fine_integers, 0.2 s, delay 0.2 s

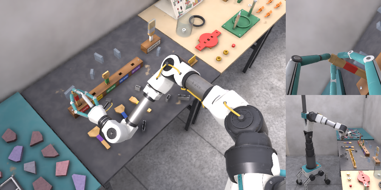R 679 -470 167, 76 -65 -2, -1 2 -100, 23, tips 0 -15 199, 17 9 199, -17 10 199. Base. Camera 307 160 1188, 5 -53 -84, -100 -10 0
67931,-46959,16729,-7886,17286,-16799,2255,0,-1482,19868,1657,923,19944,-1664,965,19901,0,0,0

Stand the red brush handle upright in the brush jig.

67896,-46933,13836,-7895,17294,-16770,748,0,-1097,19769,462,557,19617,-563,608,19582,-21,-8,-2
